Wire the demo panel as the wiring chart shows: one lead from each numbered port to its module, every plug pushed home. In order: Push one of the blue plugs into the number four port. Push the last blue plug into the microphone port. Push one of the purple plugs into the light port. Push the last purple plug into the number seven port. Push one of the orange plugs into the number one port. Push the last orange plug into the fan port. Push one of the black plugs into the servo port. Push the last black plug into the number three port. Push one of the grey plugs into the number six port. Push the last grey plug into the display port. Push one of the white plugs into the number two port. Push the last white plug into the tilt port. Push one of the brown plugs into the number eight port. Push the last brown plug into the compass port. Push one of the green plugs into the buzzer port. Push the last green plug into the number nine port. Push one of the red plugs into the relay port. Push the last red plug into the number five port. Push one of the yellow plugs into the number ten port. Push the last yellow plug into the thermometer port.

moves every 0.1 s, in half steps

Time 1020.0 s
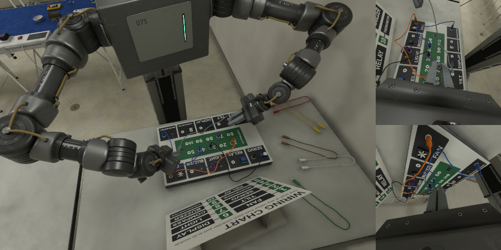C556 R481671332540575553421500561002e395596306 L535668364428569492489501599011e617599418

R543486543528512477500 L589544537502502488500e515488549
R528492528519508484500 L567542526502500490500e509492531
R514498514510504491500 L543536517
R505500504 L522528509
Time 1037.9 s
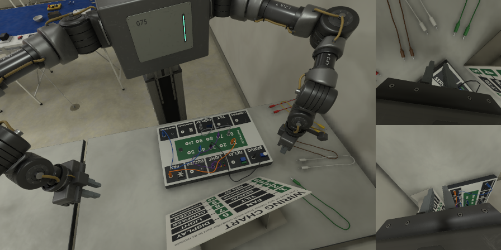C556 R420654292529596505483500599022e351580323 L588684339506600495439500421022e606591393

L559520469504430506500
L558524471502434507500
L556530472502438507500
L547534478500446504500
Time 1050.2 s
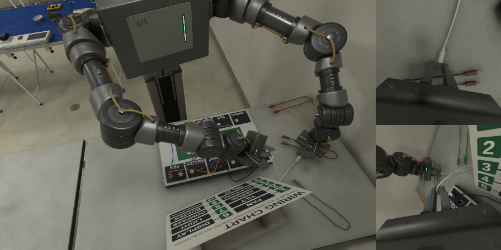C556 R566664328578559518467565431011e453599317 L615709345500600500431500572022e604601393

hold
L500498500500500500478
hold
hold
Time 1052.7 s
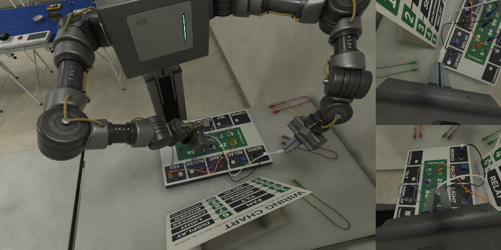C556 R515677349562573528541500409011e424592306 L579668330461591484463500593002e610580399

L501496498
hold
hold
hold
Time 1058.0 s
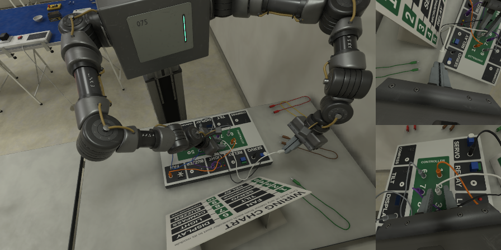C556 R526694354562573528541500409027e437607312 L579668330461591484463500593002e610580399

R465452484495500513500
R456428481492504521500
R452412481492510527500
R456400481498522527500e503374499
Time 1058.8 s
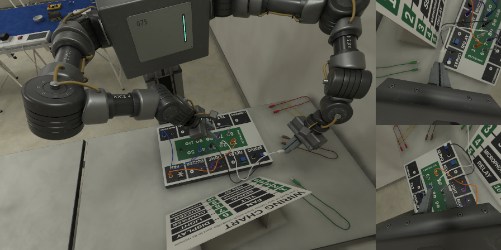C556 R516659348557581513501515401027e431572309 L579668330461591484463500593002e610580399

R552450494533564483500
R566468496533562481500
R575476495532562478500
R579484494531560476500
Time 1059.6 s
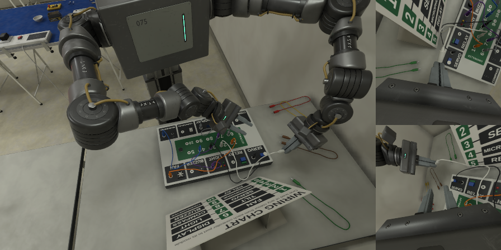C556 R548650343582555485445567450027e443589312 L579668330461591484463500593002e610579399

R588506472531554465500
R582514472528548466500
R570526469526544467500
R550534470519534473500e536558535
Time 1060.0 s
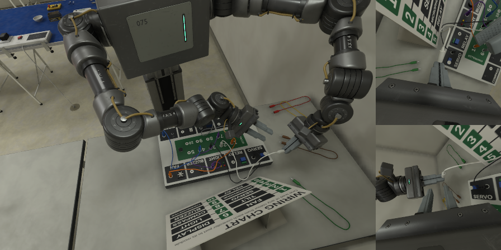C556 R564654337585541466452586484027e451607318 L579668330461591484463500593002e610579399

R534540474512524479500e529544531
R519534479505514487500e518528520
R508530486503506493500
R502516494
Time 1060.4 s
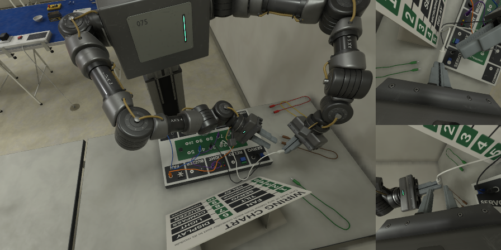C556 R567661333585536461458591493027e455614323 L579668330461591484463500593002e610580399

hold
R500500500
hold
hold
R505502493
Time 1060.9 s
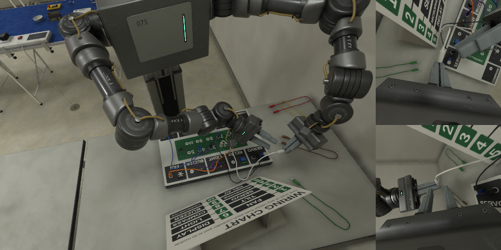C556 R568662333585536461458591492027e455614323 L579668330461591484463500593002e610580399

R511506487499502502500
R523510479
R530512473499500502500
R527510476
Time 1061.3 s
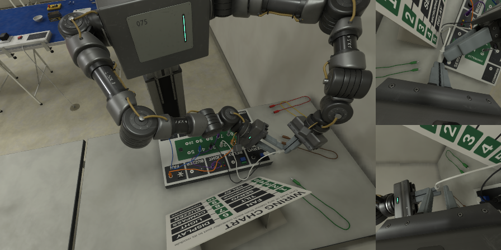C556 R573664328584537460457590492027e458616325 L579668330461591484463500593002e610580399

R517506483
R507502492
hold
hold
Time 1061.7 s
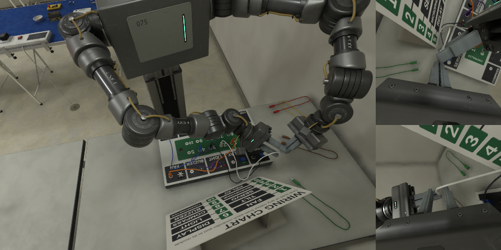C556 R574664327584537460457590492027e459616326 L579668330461591484463500593002e610580399

R500500500499500502473
hold
hold
hold
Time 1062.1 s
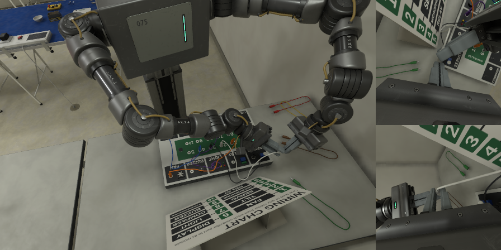C556 R574664327584537460456590492011e459616326 L579668330461591484463500593002e610580399

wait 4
L500500500500500500520
hold
hold
hold
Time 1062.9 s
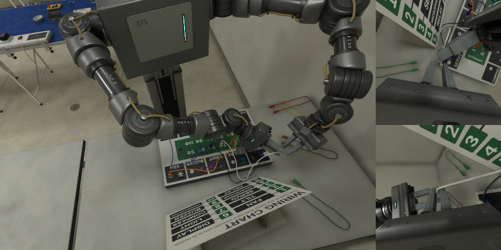C556 R574664327584537460456590492010e459616326 L579668330461591484463500593022e610580399

hold
hold
L502496501
L504488501
L509482505500496500500
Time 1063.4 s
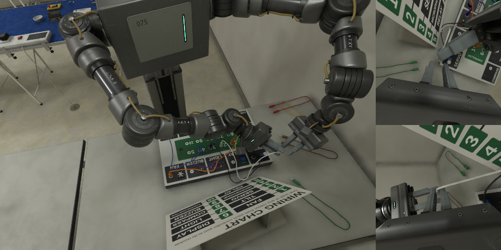C556 R574664327584537460456590492010e459616326 L580667330461591484463500593022e610579400

L511478511501490498500
R493500506497498501500 L515478517501478496500
R485500516493494506500 L516482519505462493500
R469500531486488514500 L516492525505448491500
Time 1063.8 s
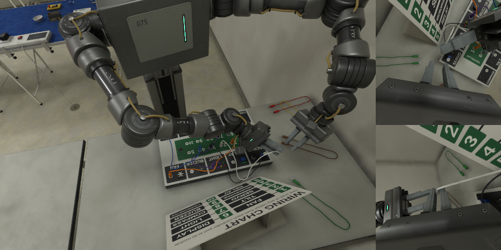C556 R573664328584538461455589489010e459615326 L583663333467592479448500586022e613577406

R449502549477480521500e485464477 L513504528507438492500
R430504565470472527500e483450472 L512512530509434493500
R418504579464464533500e483442472 L510514530509432493500
R411504585460460536500e491442479 L510514530511430494500
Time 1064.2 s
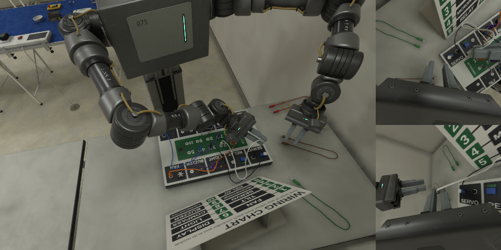C556 R560665341583546468445574462010e455606320 L586664339483595473415500553022e616578413

R408506587460458536500e500446489 L510514530513430494500
R408508588461456534500e508450497 L510518530512430496500
R410510587462454532500e517454505 L511524528511430498500
R410512587460452532500e533456515 L513530528513430499500
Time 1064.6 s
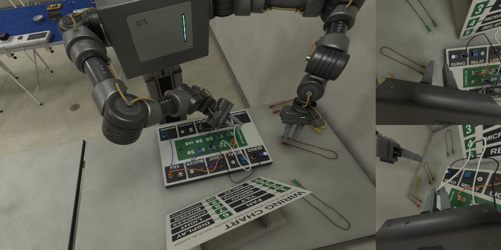C556 R541666359579558479448545428010e456595319 L588668345499597477400500504022e616579411

R410514587461452530500 L512538530514430501500
R412518584463452529500e547488533 L512540530514430503500
R418524579466454526500e548518538 L512542530513430505500
R431530567470460521500e546542542 L510544530510432506500
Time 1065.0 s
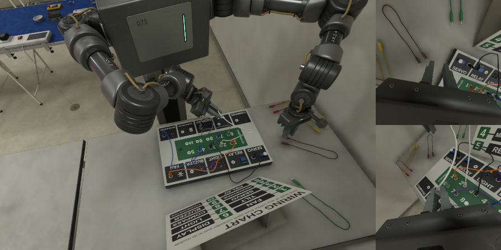C556 R522670377572568489471514405011e465593325 L591676351506599488411500455022e614584408

R445534552477470515500e540554541 L510546530510432506500
R465532536486480509500e524548531 L513544528510434508500
R479530522492490505500e514540520 L512548530508434507500
R490520509497496503500e503522510 L511550528506444507500
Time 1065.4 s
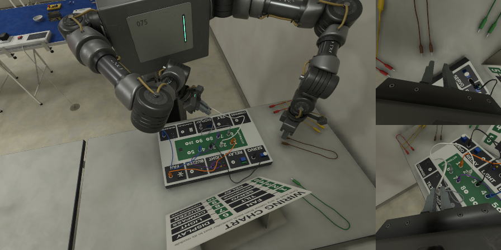C556 R514676385569572492487501401011e470603331 L593686358504600497442500418022e614590408

Re499510504 L510550525504456506500
L507542520502470505500
L505530515500482504500
L503518510499492502500
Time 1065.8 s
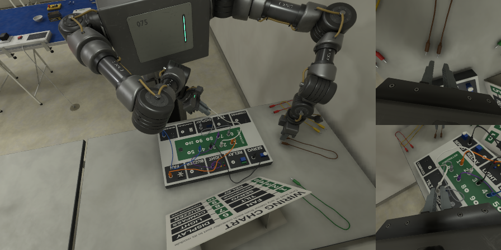C556 R513677386568573492487501401011e470604331 L595695362500600500464500407022e615596411

L500508504
hold
hold
hold
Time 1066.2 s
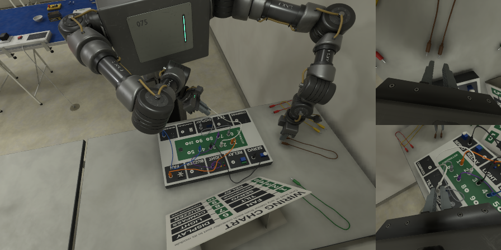C556 R513677386568573492487501401011e470604331 L595696362500600500465500406022e615597411

hold
L500500500
hold
hold
R510502497 L500508500
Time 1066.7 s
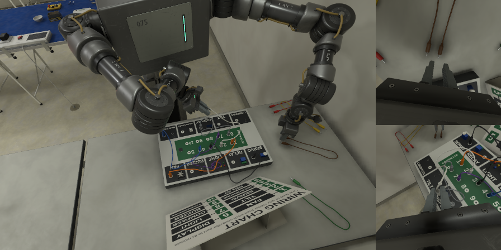C556 R513677386568573492487501401011e470604331 L595696362500600500465500406022e615597411

R525506490498500499500 L500522500
R539512483 L500536500
R549516478 L500546500
R541528484 L501544498
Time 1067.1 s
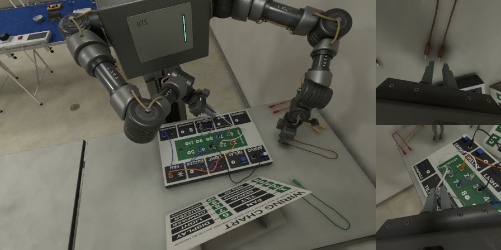C556 R521680382568573491487500401011e461611326 L595703362500600500465500406022e614601410

R523540492 L498534499502502501500
R505548498 L498520499
R500548500 L499512502501500498478
R499536502 L500506500
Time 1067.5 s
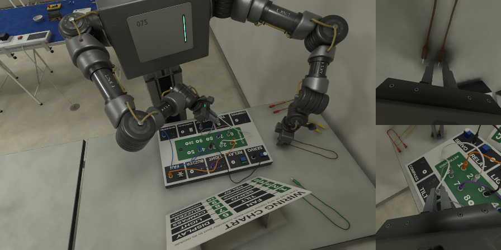C556 R524689381568573491487500401011e454620325 L595709362500600501464501407022e613604408

R499522502
R504508506
R513502511
R519500516
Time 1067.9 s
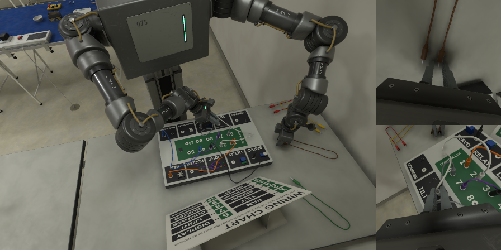C556 R525692382568573491487500401011e454622326 L595709362500600501464501407018e612604408

R521500519
R518500515498500499500
R509498510
R501498503
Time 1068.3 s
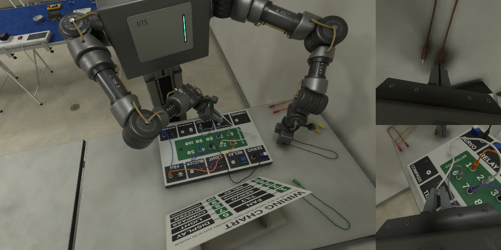C556 R529692385568572491487499401011e458624329 L595709362500600501464501407002e612604408

R495496496
R490498492
R488498491
R490500494
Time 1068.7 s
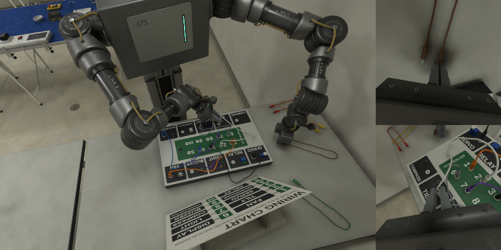C556 R527692384569572491487499401011e456623328 L595709362500600501464501407002e612604408

R495500496
hold
R500502500
R500508500
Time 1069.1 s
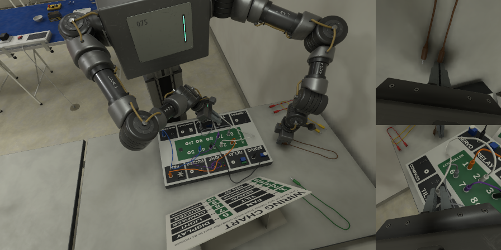C556 R527692384568572491487499401011e456623327 L595709362500600501464501407002e612604408

R500514500
R500518500
R500524500
R500526500
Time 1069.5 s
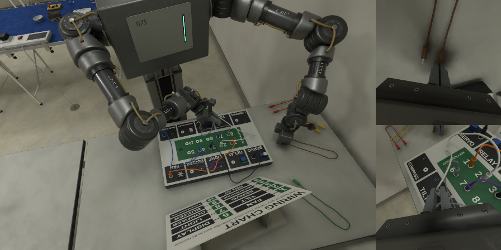C556 R527694384569572491487499401011e456623327 L595709362500600501464501407002e612604408

R501524498e492514503
R501518498e490516503
L500500500
R501512498
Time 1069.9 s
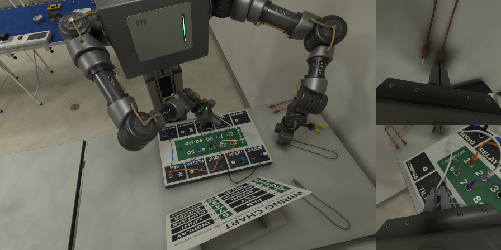C556 R527696384569571491487500401011e455625327 L594709362500600501464501407002e612604408

R501506498e489516502
R501504498e487518501
hold
hold
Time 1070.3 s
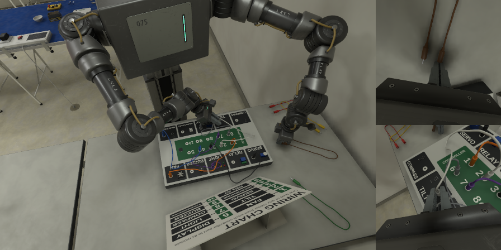C556 R527696384569572491487500401011e453627328 L595709362500600501464501407002e612604408

hold
hold
R500500500500500500500
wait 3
R500500500500500500516
hold
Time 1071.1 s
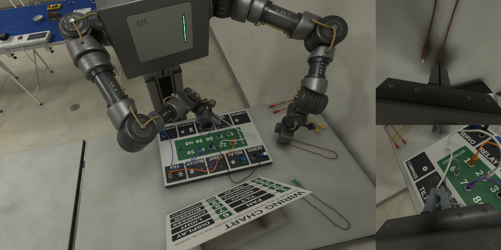C556 R527696384569572491487500401011e453627328 L595709362500600501464501407002e612604408

hold
hold
L500498500
R494496500 L500492500
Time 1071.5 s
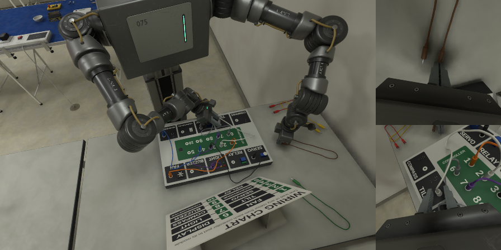C556 R527696384569572491487500401027e453627328 L595709362500600501464501407002e612604408

R487488501499500502500 L498482499500502500500
R475474503502500507500e507488498 L493466497498510499500
R465460508503500514500e538464502 L489452496499516497500
R461442506504500519500e571428511 L483442493498526495500
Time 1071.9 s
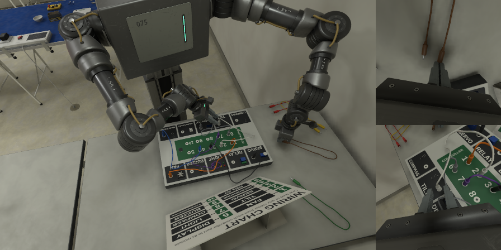C556 R522691385565575492488500401027e455624327 L593702362501600500458500409002e614600409

R460432504505500521500e581400517 L478436491497534492500
R461424500505502519500e580364516 L473432487495540492500
R465410495510506513500e552354505 L465422484493550491500
R475400488514506501500e504370480 L458416481491560490500
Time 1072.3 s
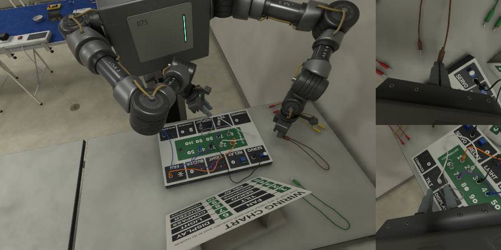C556 R514674385557582496486504401027e469599329 L588688359506600494434500425002e614591407

R498404473524506483500 L450420479488566491500
R522418455532506467500 L451436477487564490500
R538444435537504465500 L453458477484558492500
R548464422537502465500 L457472479485552494500
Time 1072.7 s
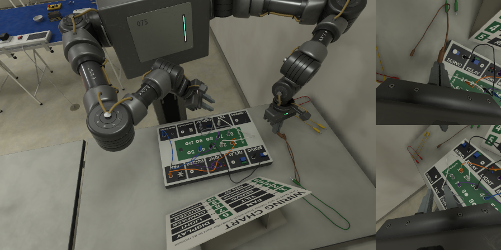C556 R518657377569571510485527405027e442603313 L578674355508598481407500463002e614584406

R559476416542500465500e325632492 L457478479483552495500
R572482408548498465500 L454480480479558498500
R581488403554496467500 L453484482478558500500
R584496400557492471500 L458486481480554503500
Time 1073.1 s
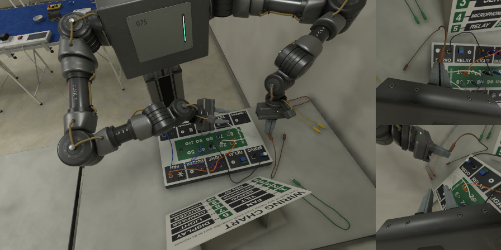C556 R532654359583547531496559419027e416624313 L568669351500594466400500502002e615585409

R582506405554490476500e502532518 L466488482484542502500e510506523
R576520420548488482500e559532525 L479492488490530503500
R566530440539490487500e574530531 L488494493495518502500
R551538462531492493500
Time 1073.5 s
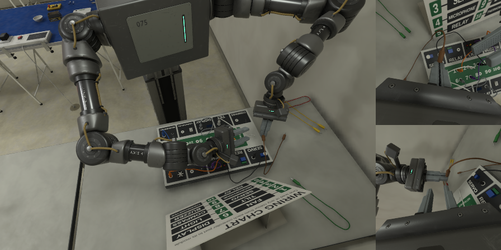C556 R547657342584522550511583445027e426631319 L563668347489591460403500526002e616586412

R535536477519494495500 L497498501
R521532491510498497500
R510522495
R503510499
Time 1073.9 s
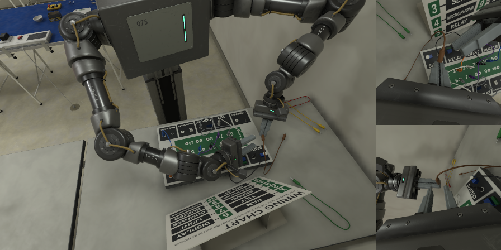C556 R553664339583515554514587454027e435633323 L563667348489591460404500527002e616586412

R500502500500500500500
hold
hold
hold
hold
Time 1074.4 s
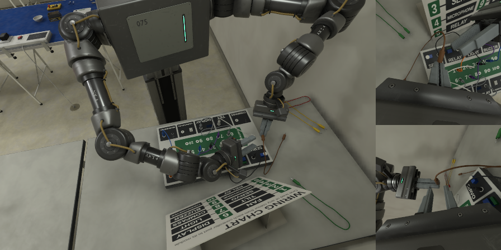C556 R553664339583515554514587454027e435633323 L563667348489591460404500526002e616586412

R507498503
R519498505
R534498511
R542500512500502500500
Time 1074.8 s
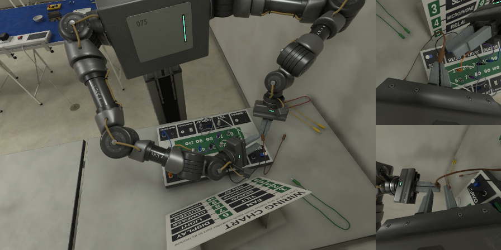C556 R558664341583515554514587454027e439633324 L563667348489591460404500526002e616586412

R538498513
R524498509
R511498504
hold
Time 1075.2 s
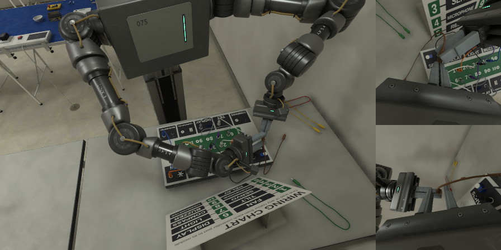C556 R562663342583515554514587454027e445632326 L563667348489591460404500526002e616586412

hold
R498500499500500500473
hold
hold
R500500500
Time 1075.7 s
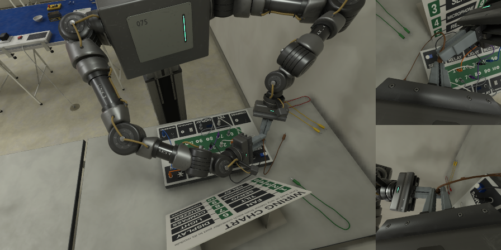C556 R562664342583515554514587454011e445632326 L563667348489591460404500526002e616586412

hold
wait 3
L500500500498500499520
hold
hold
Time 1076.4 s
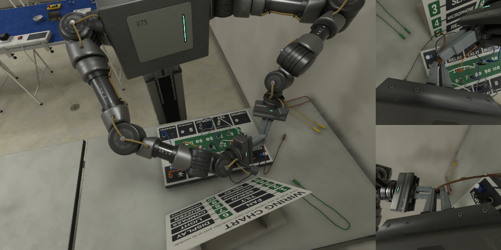C556 R562664342583515554514587454011e445632326 L563668348489591459404501526013e616586413

hold
hold
hold
L499496502
L500492504
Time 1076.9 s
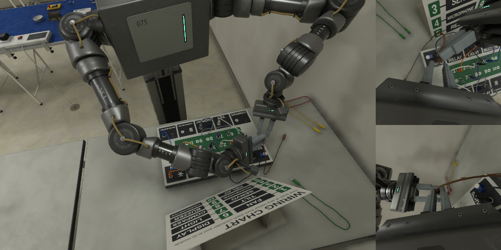C556 R562664342583515554514588454011e445632326 L563667348489591459404500526022e616586413

L506486511502502501500
L518480520506504500500
L537484532510506497500
L556494543516510493500
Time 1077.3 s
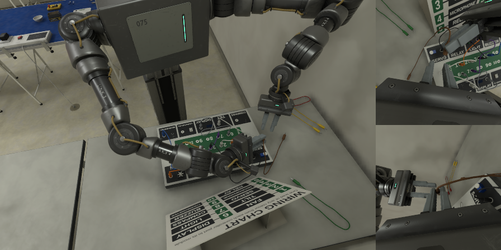C556 R562664342583515554514588454011e445632326 L569664353489593464404500530022e618583418

L575514551523514492500
L589536552527516491500
L594558552528518489500e507506522
L590572550526518489500
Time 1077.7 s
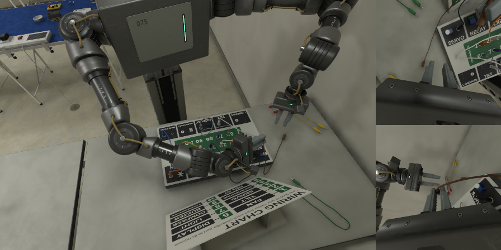C556 R562664342583515554514587454011e445632326 L587673364492598483409500541022e620583425

L583578547524516488500
L575584544520514488500
L565580536516512491500
L551570528512508492500
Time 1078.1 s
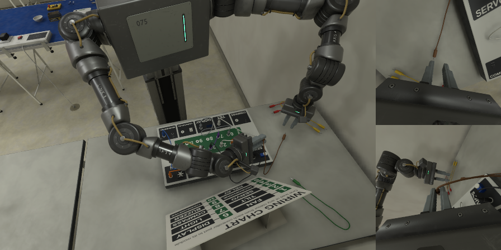C556 R562664342583515554514587454011e445632326 L602690372498600497413499550022e620589424

L535552520507504494500
L521534512503502497500
L510520506
hold
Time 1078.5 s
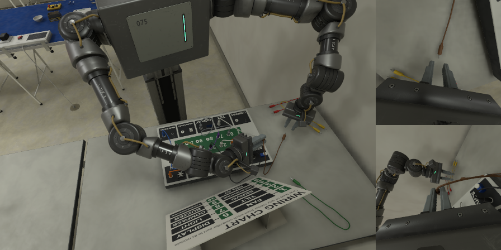C556 R562664342583515554514587454011e445632326 L606696374499600500414500551022e620593424

hold
hold
L498512499
L498526499501498498500
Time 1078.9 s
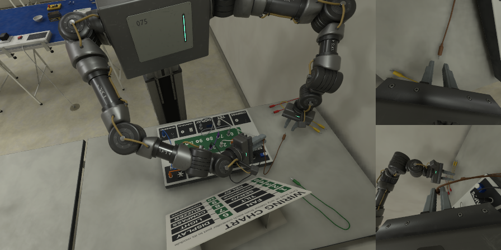C556 R562664342583515554514587454011e445632326 L606698374500600500414500551022e619594423

L499540502
L498544499
L500540500500498500500
L500530500
